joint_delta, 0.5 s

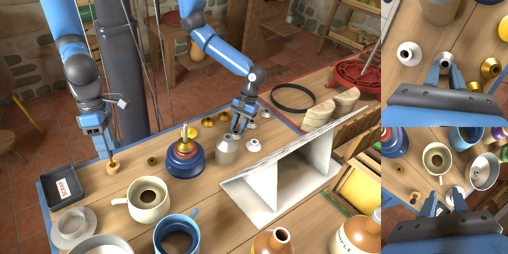R joints 6 -7 118 0 -91 114, 455 -253 223, 34 -3 -94, 82 -48 31, 39. L joints 18 1 73 21 -75 86, 430 251 28, 12 -32 -94, -94 -34 0, 27. Torso joints 815. Base. Camera 987 -316 776, -61 38 -69, 52 85 1

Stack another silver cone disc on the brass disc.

R501500501500500499500 L496483569495452523473 B500500500
